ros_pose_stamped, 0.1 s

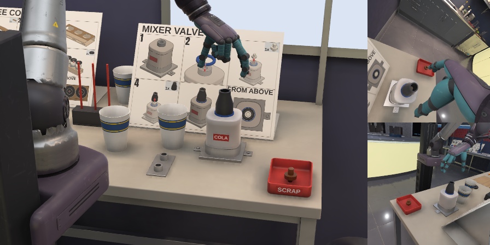R 569 -192 238, 0 0 -100, -15 -99 0, 96, tips 15 -13 123, 24 106 124, 6 106 125, -10 41 64, -22 40 58. Base. Camera -789 -616 724, 85 33 -41, 36 -93 0
pose: {position: {x: 0.5691, y: -0.1918, z: 0.2376}, orientation: {x: 0.997, y: -0.075, z: 0.001, w: 0.001}}
gripper: {position: 0.0960}
thumb: {thumb_x: 0.0145, thumb_y: -0.0127, thumb_z: 0.1226}
index: {index_x: 0.0240, index_y: 0.1056, index_z: 0.1243}
middle: {middle_x: 0.0063, middle_y: 0.1064, middle_z: 0.1251}
ring: {ring_x: -0.0097, ring_y: 0.0408, ring_z: 0.0641}
little: {little_x: -0.0217, little_y: 0.0400, little_z: 0.0582}
base: {forward: 0.0000, left: 0.0000, turn_left: 0.000}

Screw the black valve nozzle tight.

pose: {position: {x: 0.5250, y: -0.1753, z: 0.2653}, orientation: {x: 0.993, y: 0.116, z: 0.001, w: 0.001}}
thumb: {thumb_x: 0.0151, thumb_y: -0.0136, thumb_z: 0.1230}
index: {index_x: 0.0237, index_y: 0.1051, index_z: 0.1254}
middle: {middle_x: 0.0061, middle_y: 0.1060, middle_z: 0.1254}
ring: {ring_x: -0.0097, ring_y: 0.0408, ring_z: 0.0654}
little: {little_x: -0.0218, little_y: 0.0400, little_z: 0.0581}
base: {forward: 0.0001, left: 0.0000, turn_left: 0.000}
